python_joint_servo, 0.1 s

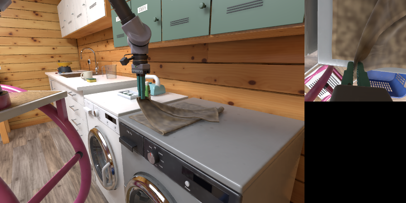R joints -41 37 -5 110 -4 38 -24, 648 229 115, 0 0 -100, 73 -68 0, 7. Camera 792 -479 284, -13 96 -26, 99 13 -3
arm.servo_j([-0.714, 0.650, -0.084, 1.923, -0.078, 0.666, -0.424])
arm.gripper.move(0.007)

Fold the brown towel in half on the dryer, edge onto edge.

arm.servo_j([-0.747, 0.701, -0.073, 1.957, -0.044, 0.567, -0.365])
arm.gripper.move(0.006)
